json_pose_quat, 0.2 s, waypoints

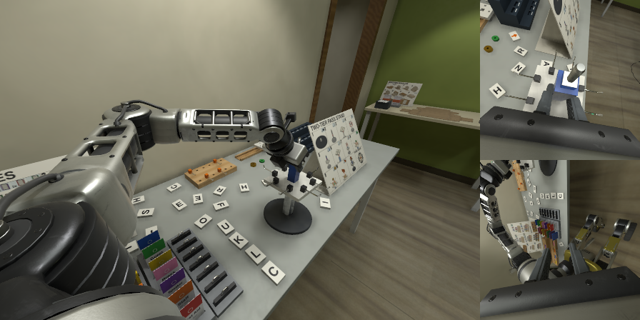R 305 -107 1132, -17 68 -71, 18 -68 -71, 36. L 561 330 973, 65 0 -76, 1 -100 0, 25. Base. Head 48 29. Camera 101 68 1273, 58 65 -49, 74 -67 0
{"right": {"position": [0.305, -0.107, 1.132], "rotation": [0.379, -0.917, -0.117, 0.047], "gripper": 0.036}, "left": {"position": [0.561, 0.330, 0.973], "rotation": [0.001, -0.938, -0.003, -0.348], "gripper": 0.025}, "base": [0.000, 0.000, 0.000], "head": [0.839, 0.507]}

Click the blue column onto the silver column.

{"right": {"position": [0.304, -0.107, 1.132], "rotation": [0.380, -0.916, -0.116, 0.046]}, "left": {"position": [0.560, 0.329, 0.975], "gripper": 0.046}}
